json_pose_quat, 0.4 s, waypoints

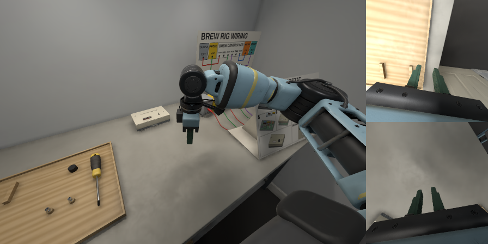R 498 -199 110, 0 1 -100, -88 47 0, 22. L 518 536 107, -1 1 -100, 0 100 1, 30. Base. Head -25 36. Camera 211 -38 420, 73 -34 -59, -42 -91 0
{"right": {"position": [0.498, -0.199, 0.110], "rotation": [0.000, -0.515, 0.857, 0.003], "gripper": 0.022}, "left": {"position": [0.518, 0.536, 0.107], "rotation": [0.003, 0.001, -1.000, -0.006], "gripper": 0.030}, "base": [0.000, 0.000, 0.000], "head": [-0.437, 0.628]}

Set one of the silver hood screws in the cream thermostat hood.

{"right": {"position": [0.499, -0.198, 0.110]}, "left": {"position": [0.518, 0.537, 0.106], "rotation": [0.003, 0.000, -1.000, -0.005]}, "base": [0.001, 0.003, 0.169]}
